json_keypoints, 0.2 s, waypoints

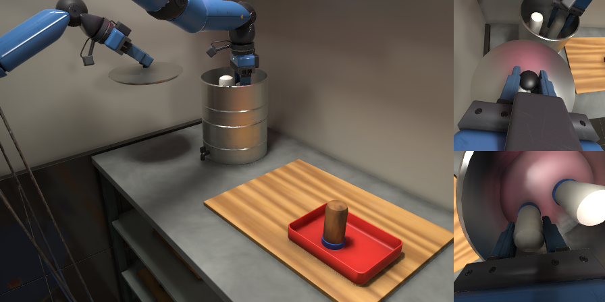R 684 -241 206, 0 0 -100, 71 71 0, 45. L 523 -20 323, 63 -43 -64, -57 -82 0, 33. Base. Camera -342 -816 614, 76 47 -45, 52 -86 -2
{"right": {"points": [683.4, -241.3, 326.2, 660.7, -264.5, 206.1, 707.1, -218.3, 206.3]}, "left": {"points": [447.5, 32.1, 400.1, 508.3, -41.7, 323.0, 538.5, 1.8, 323.2]}, "base": [0.0, 0.0, 0.000]}

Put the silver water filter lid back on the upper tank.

{"right": {"points": [683.6, -241.3, 323.8, 664.1, -260.7, 203.8, 704.1, -222.1, 203.9]}, "left": {"points": [447.1, 32.3, 400.8, 517.0, -28.5, 323.9, 529.0, -11.1, 324.0]}, "base": [0.1, 0.0, 0.000]}
